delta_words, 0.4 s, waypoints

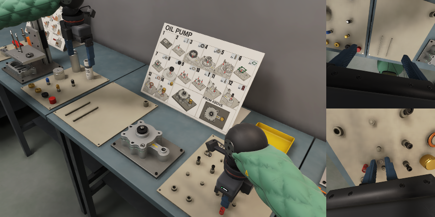R 188 588 379, 1 100 0, 64 -1 77, 21. L -281 405 818, -1 100 0, 77 0 -64, 110. Base. Camera 1388, 2 61 79, 100 -3 0

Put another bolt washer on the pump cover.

R down 3 near 1 tipaway 0 close 3 L right 0 tipaway 0 B500500500
